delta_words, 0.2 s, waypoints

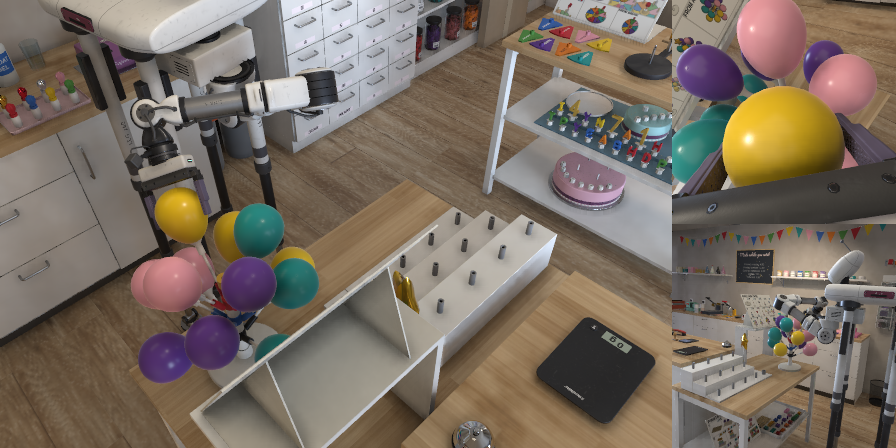R -368 823 883, 26 75 -61, -95 33 0, 106. Base. Camera 2004, -3 70 72, 100 5 0

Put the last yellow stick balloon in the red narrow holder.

R right 3 down 9 near 3 close 6 B500500500
